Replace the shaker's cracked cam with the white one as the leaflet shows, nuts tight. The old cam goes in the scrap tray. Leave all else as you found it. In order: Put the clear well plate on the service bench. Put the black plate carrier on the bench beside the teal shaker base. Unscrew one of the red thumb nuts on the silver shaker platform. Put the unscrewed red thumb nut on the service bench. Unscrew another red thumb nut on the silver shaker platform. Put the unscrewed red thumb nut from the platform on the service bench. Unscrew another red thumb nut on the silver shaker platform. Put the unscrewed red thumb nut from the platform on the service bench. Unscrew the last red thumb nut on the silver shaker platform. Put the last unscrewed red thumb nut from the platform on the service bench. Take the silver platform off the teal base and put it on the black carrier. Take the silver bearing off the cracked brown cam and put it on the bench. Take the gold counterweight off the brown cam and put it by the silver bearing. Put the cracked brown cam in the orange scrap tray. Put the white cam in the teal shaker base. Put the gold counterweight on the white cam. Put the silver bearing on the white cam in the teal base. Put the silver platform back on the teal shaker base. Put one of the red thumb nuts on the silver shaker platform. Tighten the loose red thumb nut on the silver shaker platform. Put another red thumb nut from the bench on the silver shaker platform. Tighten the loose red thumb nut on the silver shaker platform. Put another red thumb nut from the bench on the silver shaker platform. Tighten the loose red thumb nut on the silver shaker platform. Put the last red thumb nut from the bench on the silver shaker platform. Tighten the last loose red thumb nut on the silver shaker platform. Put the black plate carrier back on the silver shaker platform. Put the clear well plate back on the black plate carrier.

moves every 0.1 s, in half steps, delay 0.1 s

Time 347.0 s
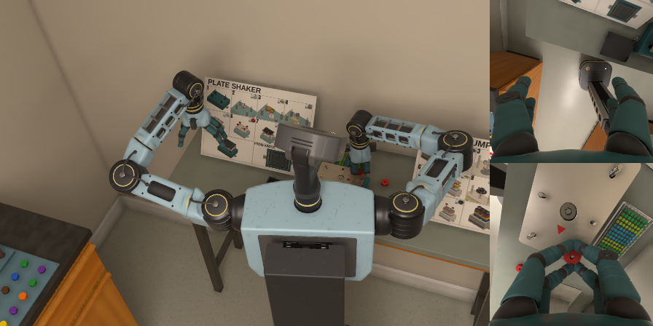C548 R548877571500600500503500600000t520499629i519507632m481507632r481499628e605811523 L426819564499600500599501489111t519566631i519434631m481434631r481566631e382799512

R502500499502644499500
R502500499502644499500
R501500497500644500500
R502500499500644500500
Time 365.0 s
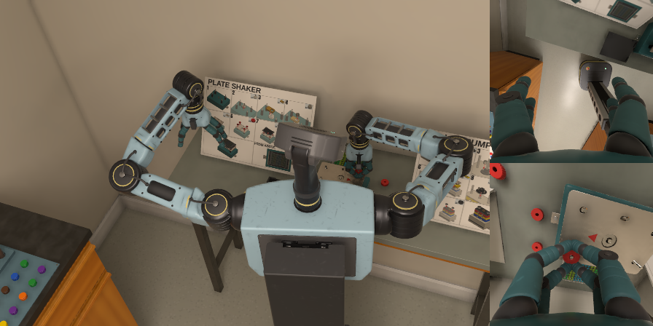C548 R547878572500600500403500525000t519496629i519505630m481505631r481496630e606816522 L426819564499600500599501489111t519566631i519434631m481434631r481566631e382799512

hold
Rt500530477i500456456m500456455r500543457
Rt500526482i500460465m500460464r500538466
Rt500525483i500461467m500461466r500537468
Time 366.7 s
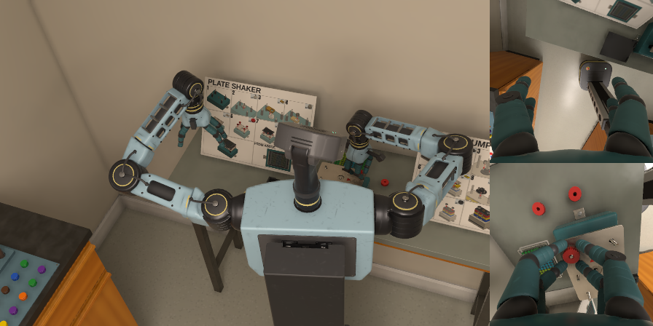C548 R546878571500600500445500417011t519487631i519514631m481514631r481486631e605814522 L426819564499600500599501489111t519566631i519434631m481434631r481566631e382799512

R502500499500354500500
R502500499500354500500
R501498497500354500500
R501498497500354500500e497490504
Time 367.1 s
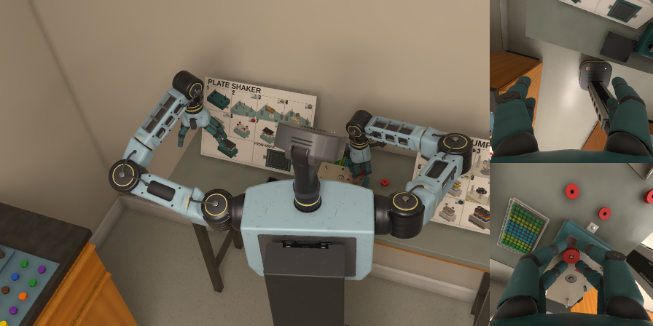C548 R547878570500600499527499404011t519487631i519514631m481513631r481486631e605814523 L426819564499600500599501489111t519566631i519434631m481434631r481566631e382799512

R501498497501354502500
R501500497501354502500
R501500497501354502500
R503500496500354500500
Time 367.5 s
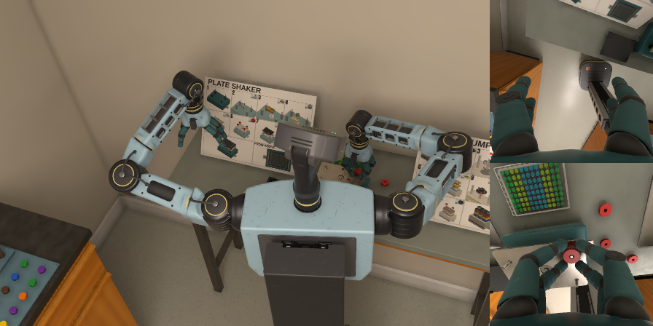C548 R547878570500600499591500458011t519487631i519514631m481513631r481486631e605813523 L426819564499600500599501489111t519566631i519434631m481434631r481566631e382799512

R503498496500354500500
R501498497500354500500
R501498497500354500500e495494504
R502500499500354500500
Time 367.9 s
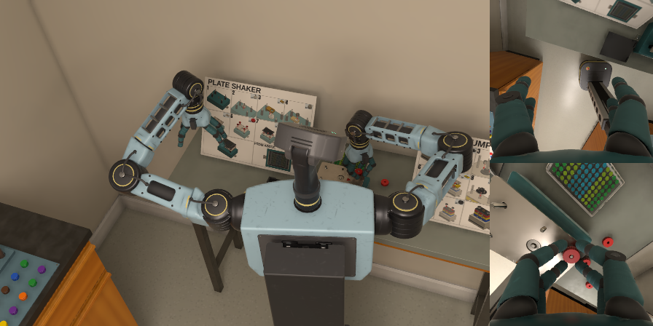C548 R548878571501600500591500541011t519487631i519514631m481513631r481486631e605812523 L426819564499600500599501489111t519566631i519434631m481434631r481566631e382799512

R502500499500354500500
R502500499500354500500
R501500497500354500500
R501500497500354500500
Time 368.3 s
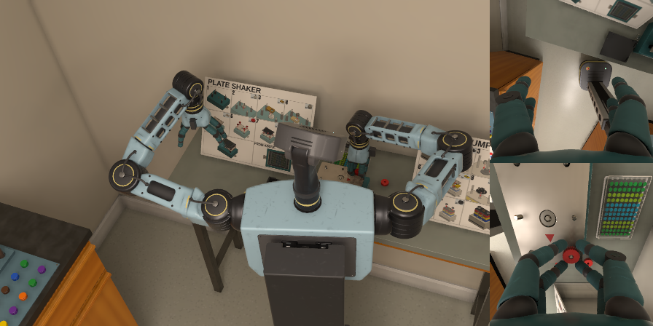C548 R548878571501600500528499596011t519487631i519514631m481513631r481486631e605812523 L426819564499600500599501489111t519566631i519434631m481434631r481566631e382799512

R501498497500354500500e497490504
R501498497500378500500
R501498497500424500500
hold
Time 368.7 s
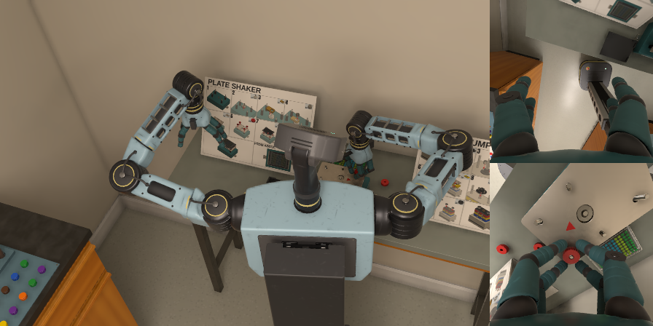C548 R547878572500600501443499582011t519487631i519514631m481513631r481486631e605810523 L426819564499600500599501489111t519566631i519434631m481434631r481566631e382800512

hold
hold
hold
Rt500505500i500494500m500495500r500505500
R502500499
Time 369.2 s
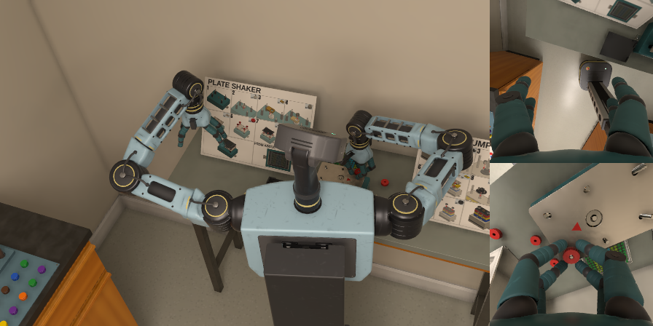C548 R547878572500600501436500577011t519487631i519514631m481513631r481486631e605810523 L426819564499600500599501489111t519566631i519434631m481434631r481566631e382800512

R502500499500502500500t500505500m500495500r500505500
Rt500505500i500494500m500495500r500505500
R501498497500504500500t500503500i500497500
R503498496500506500500t500513494i500480490m500481490r500519490
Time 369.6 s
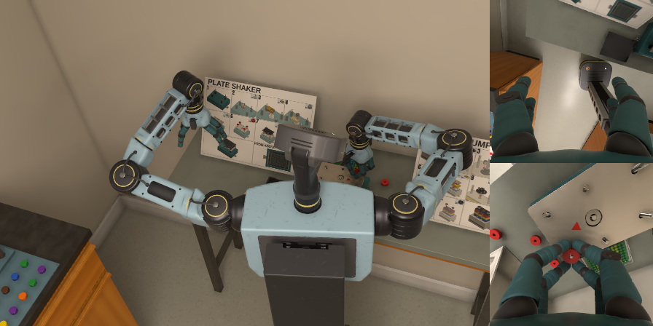C548 R547878572500600501437500578000t519492631i519508632m481508631r481491631e605810523 L426819564499600500599501489111t519566631i519434631m481434631r481566631e382800512

R503498496500520500500t500522487i500468478m500469479r500532479
R501500497500538500500t500528480i500459465m500460466r500540466
R501498497500576500500i500460466
R501498497500610500500m500462467
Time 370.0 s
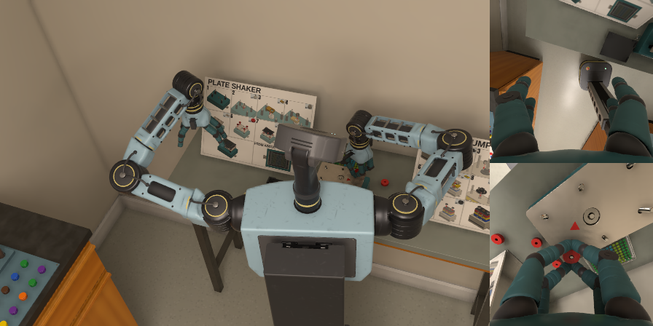C548 R547878572500600500445500584000t519496630i519505631m481505630r481495630e605810523 L426819564499600500599501489111t519566631i519434631m481434631r481566631e382800512

R501498497501634502500t499528480i500459463m500460464r500540464
R501498497501644502500t499530477i500456457m500457458r500543458
R501498497500646500500t499533473i500454450m500455451r500545451
R501498497500648500500t500534471i500453447m500454448r500546448
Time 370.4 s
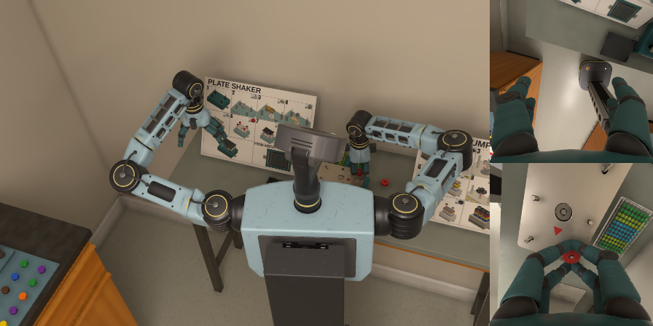C548 R548878571500600500512500599000t519496630i519505631m481505630r481495630e605811523 L426819564499600500599501489111t519566631i519434631m481434631r481566631e382800512

R501498497500648500500e498498501
R501498497502648499500
R502498499502648499500
R501498497502648499500
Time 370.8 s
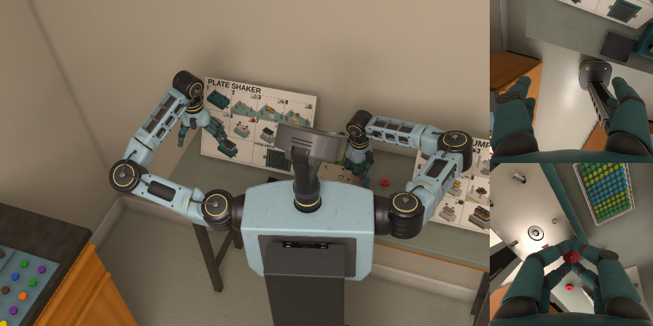C548 R548878571500600500583500555000t519497629i519505631m481505630r481496630e605812523 L426819564499600500599501489111t519566631i519434631m481434631r481566631e382799512

R501498497500648500500
R501498497500646500500
R501498497500646500500
R501498497500646500500e500502500
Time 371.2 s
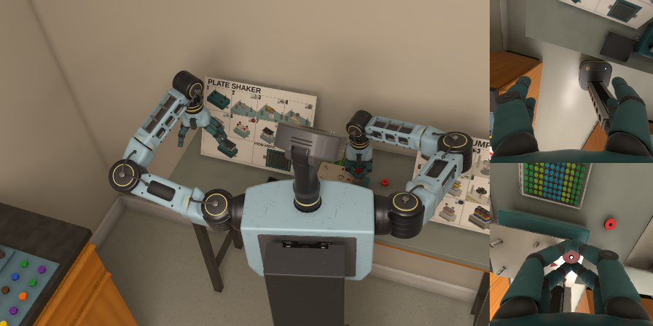C548 R548878570500600499593499462000t519497629i519505631m481505630r481496630e605813523 L426819564499600500599501489111t519566631i519434631m481434631r481566631e382799512

R501498497500648500500
R501498497500648500500
R501498497500648500500
R501498497500648500500
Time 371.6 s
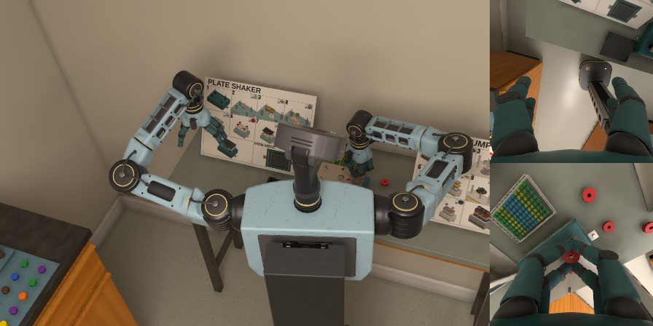C548 R547878570500600499531499405000t519497629i519505631m481505630r481496630e606814522 L426819564499600500599501489111t519566631i519434631m481434631r481566631e382799512

R501498497500648500500
R502498499500648500500r500543450e498502501
R502498499500648500500
R501498497500646500500
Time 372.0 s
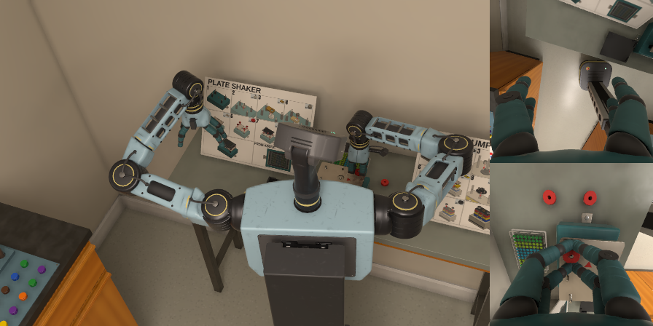C548 R546878571499600500457499410000t519497629i519505631m481504630r481498629e606815522 L426819564499600500599501489111t519566631i519434631m481434631r481566631e382799512

R501498497500646500500
R501498497500648500500
R501498497500648500500e500502500
R501498497500640500500
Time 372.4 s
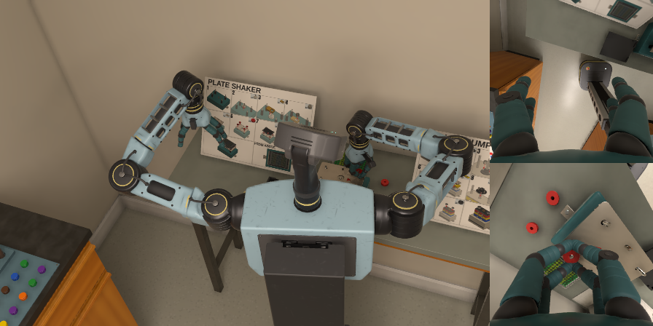C548 R547878571500600500401500485000t519497629i519505631m481504631r481498629e606816522 L426819564499600500599501489111t519566631i519434631m481434631r481566631e382799511

R501498497500600500500
Rm500454447
hold
Rt499530476i500456455m500456455r500541458
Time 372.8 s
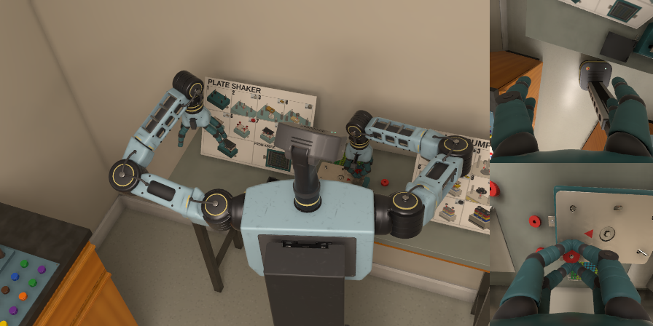C548 R547878572500600501407500537000t519497629i519505631m481505631r481497630e606816522 L426819564499600500599501489111t519566631i519434631m481434631r481566631e382799512

Rt499526482i500460465m500460465r500537467
Rt499525483i500461467m500462467r500533471
R501498497i500460466
Ri500461467r500533472
R501498497500496500500t500518489i500469478m500469477r500524482
R501498497500490500500t500503497i500489493m500489492r500505496
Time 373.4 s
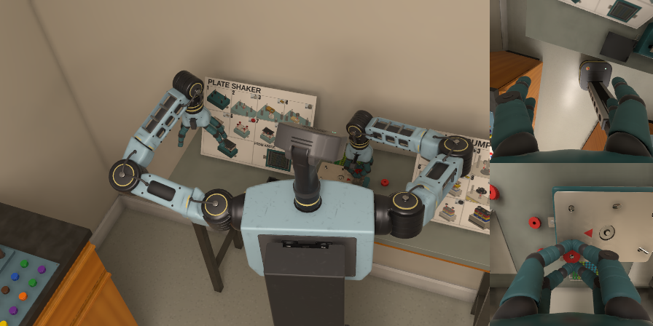C548 R547878572500600501408500538000t519497629i519506631m481506632r481499628e606816522 L426819564499600500599501489111t519566631i519434631m481434631r481566631e382799512

R501498497500474500500t500491501i500506499m500505498r500489502
R501498497500454500500t499491501i500508500m500506499r500488502
R501498497500418500500t499493502m500505500r500490503
R502498499500386500500r500493502
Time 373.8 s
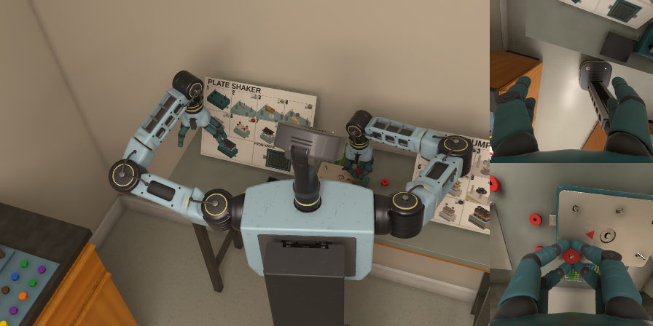C548 R547878572500600500402500521006t519489630i519510630m481511630r481490630e606816522 L426819564499600500599501489111t519566631i519434631m481434631r481566631e382799511

R502498499500364500500r500497501
R502498499500358500500r500499500
R501500497500354500500
R501500497500354500500e499488503
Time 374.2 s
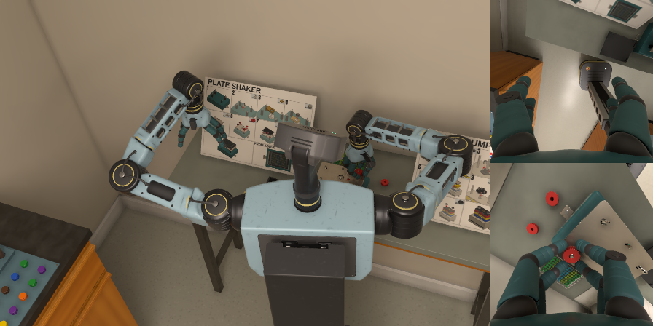C548 R546878571500600500415500447011t518487631i519513631m481513631r481486631e605815522 L426819564499600500599501489111t519566631i519434631m481434631r481566631e382799512

R501500497500354500500
R501498497500354500500
R501498497500354500500
R501498497500354500500
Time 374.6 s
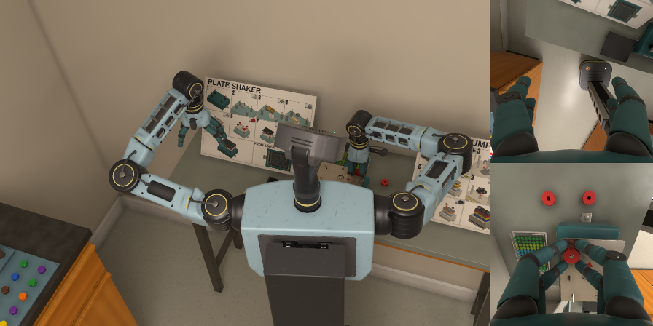C548 R547878571500600499485499401011t518487631i519513631m481513631r481486631e605814523 L426819564499600500599501489111t519566631i519434631m481434631r481566631e382799512

R501498497500354500500
R503498496500354500500
R503500496500354500500
R503500496501354502500e502494499
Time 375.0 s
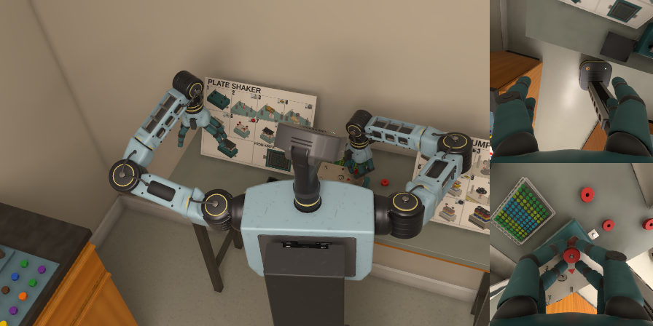C548 R547878570500600499557499418011t518487631i519513631m481513631r481486631e605813523 L426819564499600500599501489111t519566631i519434631m481434631r481566631e382799512

R501500497501354502500
R501498497500354500500
R501498497500354500500
R501498497500354500500
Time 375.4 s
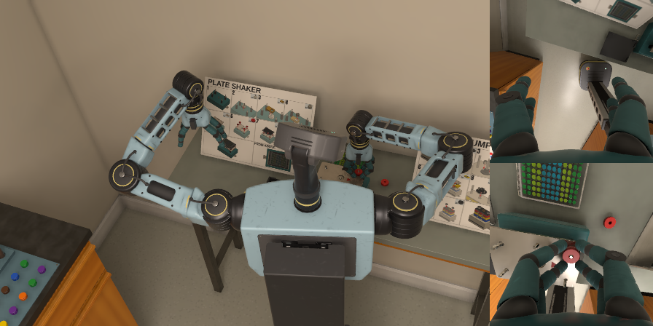C548 R548878570501600500600499500011t518487631i519513631m481513631r481486631e605812523 L426819564499600500599501489111t519566631i519434631m481434631r481566631e382799512

R501498497500354500500
R501500497500354500500e497490504
R502500499500354500500
R502500499500354500500
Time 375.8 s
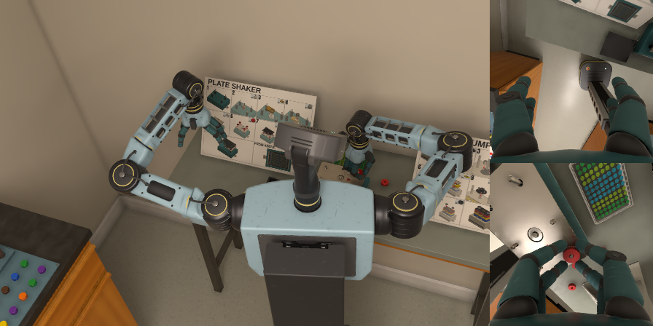C548 R548878571501600500573499568011t518487631i519513631m481513631r481486631e605812523 L426819564499600500599501489111t519566631i519434631m481434631r481566631e382799512

R502498499500354500500
R501498497500354500500
R501498497498354501500
R501500497498362501500
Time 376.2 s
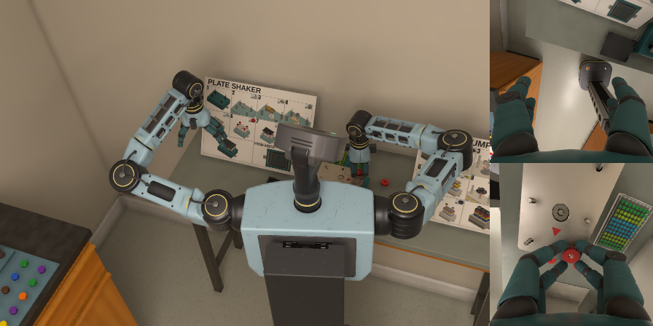C548 R548878572501600501496499600011t518487631i519513631m481513631r481486631e605811523 L426819564499600500599501489111t519566631i519434631m481434631r481566631e382799512

R501500497500402500500
R501500497500446500500
hold
R502498499500496500500
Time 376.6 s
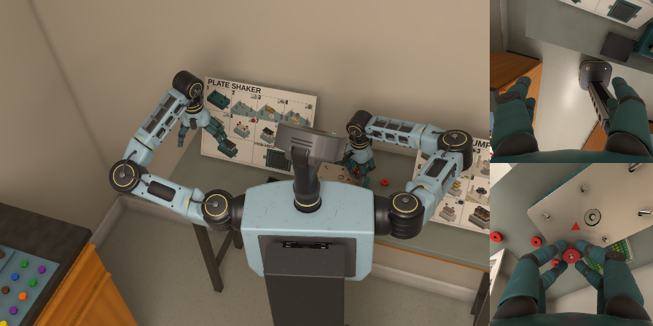C548 R547878572500600501438500578011t518487631i519513631m481513631r481486631e605811523 L426819564499600500599501489111t519566631i519434631m481434631r481566631e382799512

hold
hold
Rt500505500i500496500m500495500r500505500
R501500497500502500500
Rt500506500i500496500m500495500
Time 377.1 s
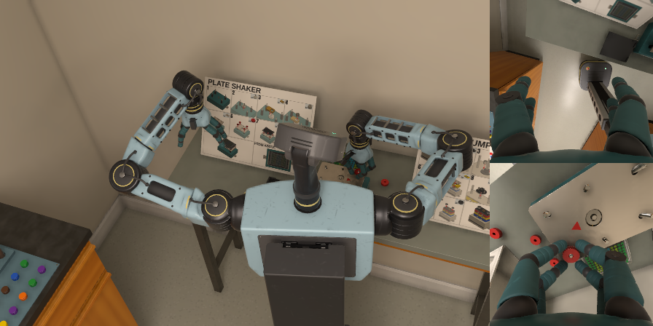C548 R547878572500600501436500577010t518487631i519513631m481513631r481487631e605811523 L426819564499600500599501489111t519566631i519434631m481434631r481566631e382799512

Rt500506500i500496500m500495500r500505500
R501498497500504500500i500496500m500495500r500505500
R501498497500508500500i500495500
R501498497500520500500t500503499i500498499m500498499r500502499
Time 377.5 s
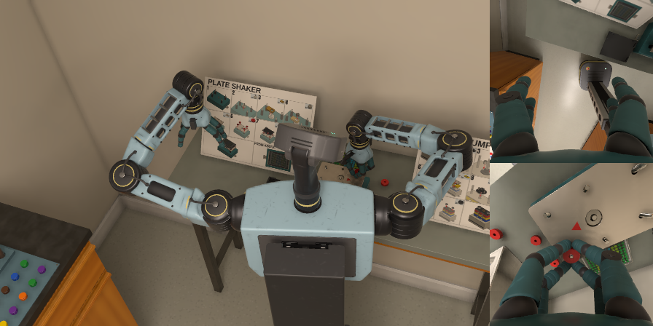C548 R547878572500600500438500578000t518494632i519509631m481507632r481492632e605811523 L426819564499600500599501489111t519566631i519434631m481434631r481566631e382799512

R501500497500538500500t500518490i500476486m500475485r500524485
R501500497500574500500t500529480i500461470m500460468r500539469e500496500
R499500498501610502500t500534473i500456457m500455455r500545456
R499498498502634499500t500529478i500460465m500459463r500540464
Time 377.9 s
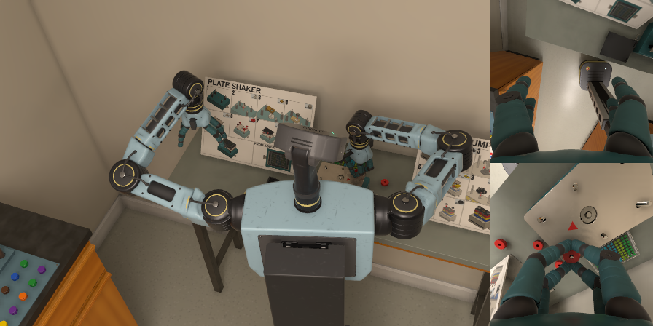C548 R547878572500600500454500589000t519496631i519506630m481505631r481495630e605811523 L426819564499600500599501489111t519566631i519434631m481434631r481566631e382799512

R501498497502644499500t500532474i500457458m500456456r500543458
R501498497500646500500t500534471i500455452m500455450r500543453
R501498497500648500500t500535469i500454449m500454447r500544450
R502498499500648500500e500500500
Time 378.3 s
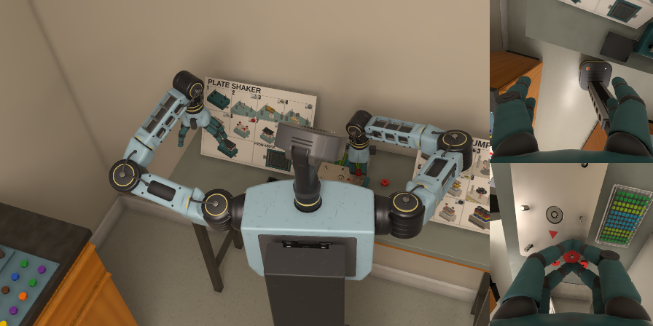C548 R548878571501600500543500590000t519497630i519506630m481504631r481497629e605812523 L426819564499600500599501489111t519566631i519434631m481434631r481566631e382799512

R502498499502648499500m500454446
R502498499502648499500
R501498497502648499500
R501498497500648500500
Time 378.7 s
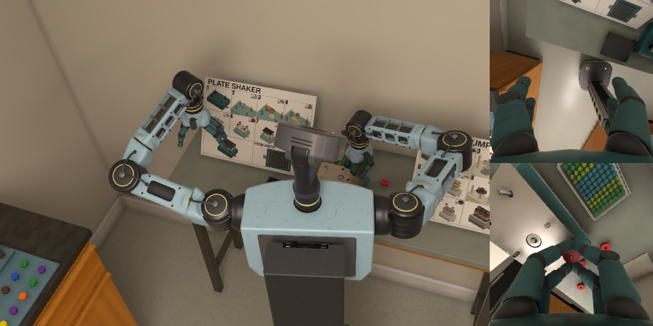C548 R548878571501600500597499526000t519497630i519506630m481505631r481497629e605812523 L426819564499600500599501489111t519566631i519434631m481434631r481566631e382799512

R502498499500648500500
R502498499500648500500
R502498499502648499500r500541454e500500500
R502498499502646499500
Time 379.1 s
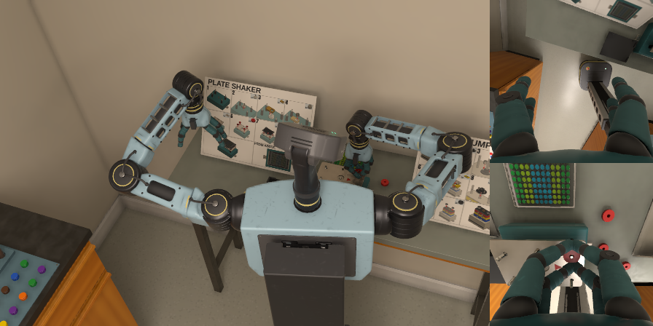C548 R547878570500600499588499452000t519497630i519506630m481505631r481500628e605813523 L426819564499600500599501489111t519566631i519434631m481434631r481566631e382799512

R501498497500646500500m500453445
R501498497500648500500
R501498497500648500500
R501498497500648500500m500452444r500540454
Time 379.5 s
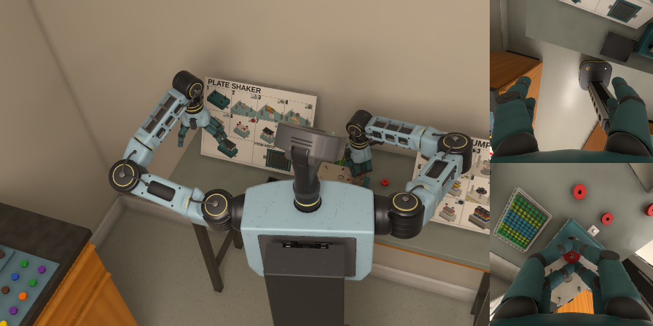C548 R547878570500600499510499401000t519497630i519506630m481506632r481501627e605814522 L426819564499600500599501489111t519566631i519434631m481434631r481566631e382799512

R502498499500648500500t499533471i500456450e500500500
R502500499500648500500t498531473i500455449
R502502499500648500500t498530474i500454448m500451443
R502502499500648500500
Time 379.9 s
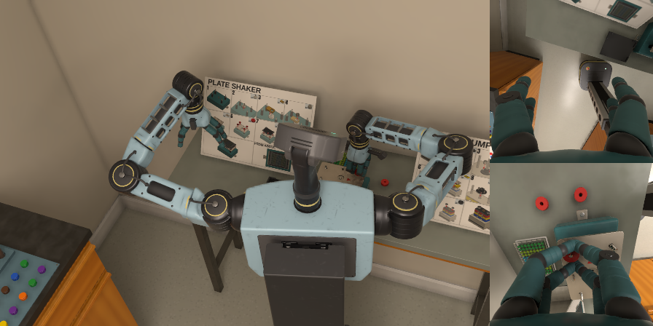C548 R546877571499600500439499421000t520501627i519506631m481507632r481501627e606814522 L426819564499600500599501489111t519566631i519434631m481434631r481566631e382799512

R502502499500648500500
R501502497500648500500t499530474
R501502497500640500500i500453447r500539455
R502502499500600500500m500450442
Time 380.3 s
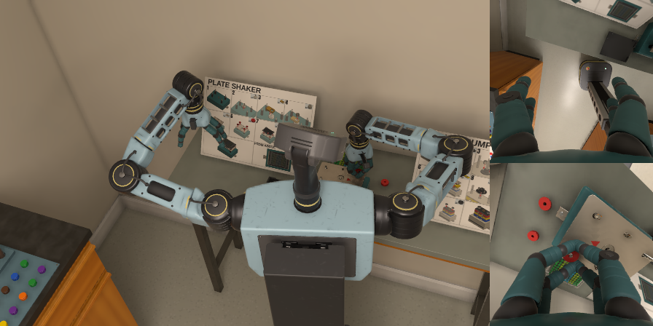C548 R546877572500600501400500495000t519501627i519507631m481508633r481501627e605816522 L426819564499600500599501489111t519566631i519434631m481434631r481566631e382799512

Ri500453446
hold
hold
R503502496
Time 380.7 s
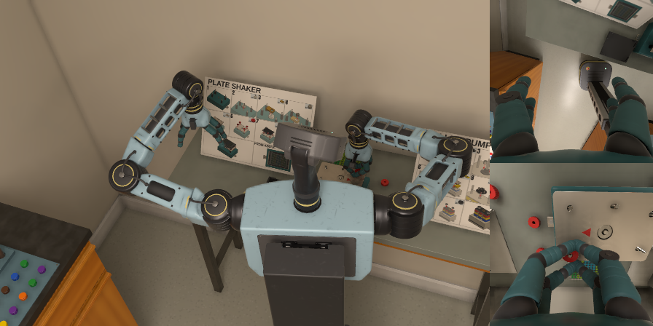C548 R547877572500600501408500538000t519501627i519507632m481508633r481501627e605817522 L426819564499600500599501489111t519566631i519434631m481434631r481566631e382799512

hold
Rt500525480i500456453m500453450r500536462
Rt500508493i500472478m500469476r500519485
Rt500486503i500501496m500499495r500491501
Rt499478505i500513500m500512498r500479504
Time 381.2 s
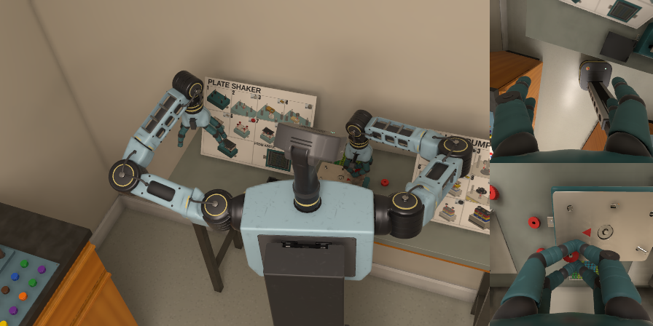C548 R547877572500600501408500538000t519501626i519507631m481508632r481501627e605817522 L426819564499600500599501489111t519566631i519434631m481434631r481566631e382799512

Rm500511499
Rt500485504i500510501r500483504
Rt500495501
Rr500497501
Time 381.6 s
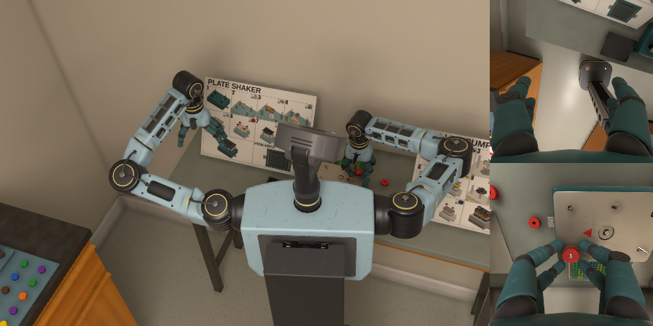C548 R547878572500600500408500538023t519480631i519519631m481519631r481481631e605817522 L426819564499600500599501489111t519566631i519434631m481434631r481566631e382799512

hold
hold
R501484497t500493500i500507500m500507500r500493500
R503470496500498500500
R508456489500486500500e509478496
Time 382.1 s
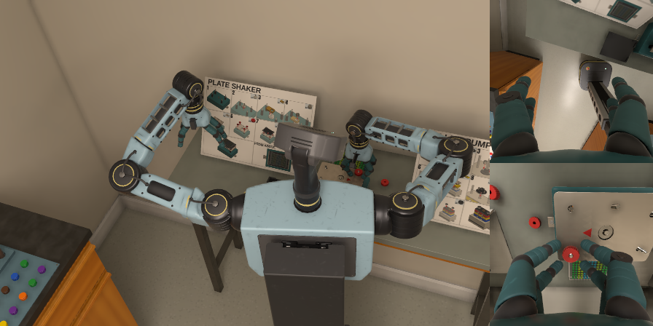C548 R547877572500600500408500538030t519476631i519523631m481522631r481477631e605817522 L426819564499600500599501489111t519566631i519434631m481434631r481566631e382799512

R514454478500466500500m500503500e520474486
R527474458500434500500e530478475
R537500442500406500500e541492460
R546524429498386501500
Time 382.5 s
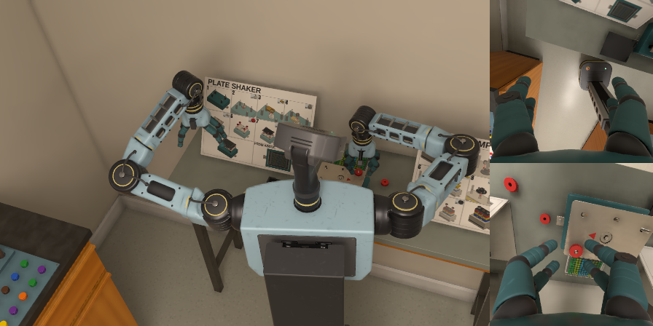C548 R549870568500600501401500515038t519473631i519527631m481527631r481473631e609813520 L426819564499600500599501489111t519566631i519434631m481434631r481566631e382799512

R550536425498376501500
R551542422498370501500
R551542422499368498500
R549542421499368498500
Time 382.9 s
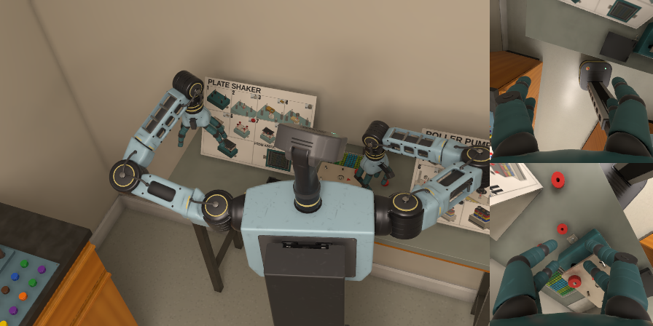C548 R557876555499600500416499445038t519473631i519527631m481527631r481473631e617814510 L426819564499600500599501489111t519566631i519434631m481434631r481566631e382799512

R547542422499368498500e538498431
R547542422499368498500e532496432
R545542423500372500500
R542544431498388501500
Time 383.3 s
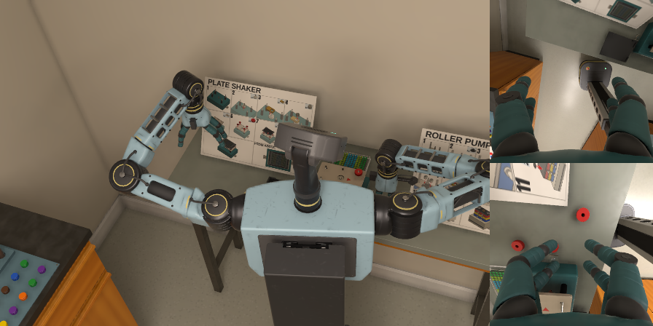C548 R565884541500600500479500402038t519473631i519527631m481527631r481473631e624814497 L426819564499600500599501489111t519566631i519434631m481434631r481566631e382799512

R535544443497408499500
R524538462499438498500
R513528481500466500500
R505516491500486500500
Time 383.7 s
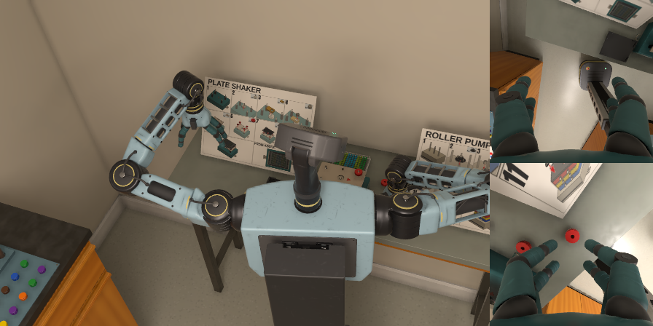C548 R571891532500600500529500404038t519473631i519527631m481527631r481473631e628815487 L426819564499600500599501489111t519566631i519434631m481434631r481566631e382799512

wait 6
R500498500
hold
hold
R499508498
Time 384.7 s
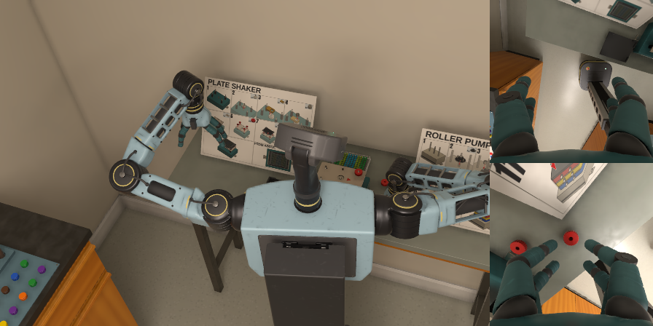C548 R572892532500600499532499405038t519473631i519527631m481527631r481473631e628815487 L426819564499600500599501489111t519566631i519434631m481434631r481566631e382799512

R499518498
R499530498
R500534500
R499530498
